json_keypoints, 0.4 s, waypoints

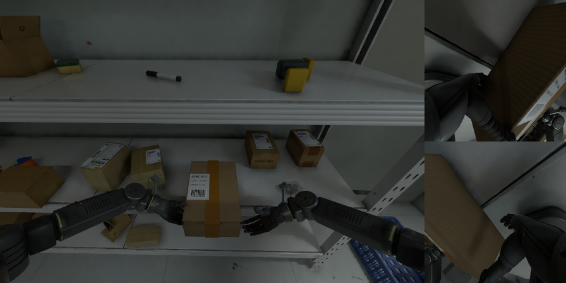R 444 -119 719, -17 97 14, 14 17 -98, 81, tips 12 -28 92, 18 107 92, 3 107 93, -11 107 91, -25 103 73. L 471 78 721, -21 -97 13, -17 16 97, 81, tips 13 15 100, 17 -103 94, 3 -99 101, -11 -97 99, -24 -94 81. Base. Head 0 37. Camera 141 1 1274, 80 0 -60, 0 -100 0
{"right": {"points": [465.3, -235.7, 701.6, 437.6, -127.1, 767.6, 451.3, -110.4, 669.4], "thumb": [12.3, -28.3, 91.7], "index": [17.9, 106.6, 92.4], "middle": [3.1, 107.2, 93.2], "ring": [-10.6, 107.1, 90.8], "little": [-25.1, 102.9, 72.7]}, "left": {"points": [496.2, 194.3, 705.2, 462.9, 86.2, 769.4, 479.7, 69.7, 671.6], "thumb": [12.9, 15.2, 99.7], "index": [17.1, -102.9, 93.9], "middle": [3.1, -98.7, 100.8], "ring": [-10.7, -96.7, 98.6], "little": [-23.6, -94.4, 81.1]}, "base": [0.0, 0.0, 0.000], "head": [0.001, 0.640]}

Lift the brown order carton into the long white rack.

{"right": {"points": [375.3, -229.5, 699.8, 377.7, -119.2, 768.9, 375.9, -102.9, 669.7], "thumb": [12.3, -26.4, 93.4], "index": [17.9, 99.9, 97.9], "middle": [3.1, 100.7, 99.1], "ring": [-10.6, 100.7, 95.6], "little": [-23.9, 96.9, 78.9]}, "left": {"points": [496.2, 192.6, 705.3, 463.7, 85.1, 771.0, 479.0, 67.7, 673.1], "thumb": [17.0, -8.9, 104.7], "index": [17.1, -100.9, 94.9], "middle": [2.9, -83.4, 103.9], "ring": [-10.8, -88.0, 101.5], "little": [-23.6, -93.4, 81.1]}}
